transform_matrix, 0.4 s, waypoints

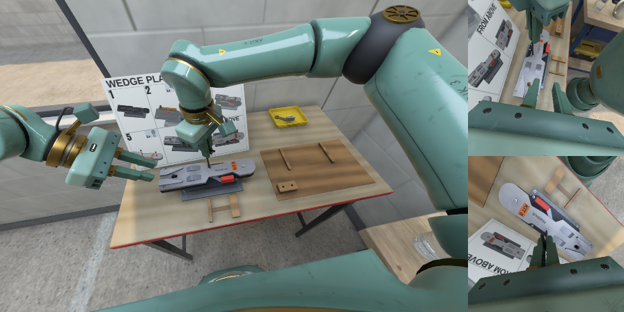R 432 12 149, 0 -1 -100, -78 62 0, 4. L 379 149 173, 1 -71 -71, -100 -2 0, 26. Base. Head -10 52. Camera 149 -13 479, 61 -11 -79, -17 -98 0
right matrix: -0.624 -0.781 -0.001 0.432 -0.781 0.624 -0.007 0.012 0.007 -0.004 -1.000 0.149; gripper: 0.004
left matrix: 0.013 -1.000 0.010 0.379 -0.707 -0.017 -0.707 0.149 0.707 0.002 -0.707 0.173; gripper: 0.026
base: 0.000 0.000 0.000
head: -0.174 0.907

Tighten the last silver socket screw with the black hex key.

right matrix: -0.975 -0.223 0.000 0.430 -0.223 0.975 -0.005 0.015 0.001 -0.004 -1.000 0.144; gripper: 0.000
left matrix: 0.014 -1.000 0.010 0.380 -0.707 -0.017 -0.707 0.149 0.707 0.003 -0.707 0.172
head: -0.172 0.904
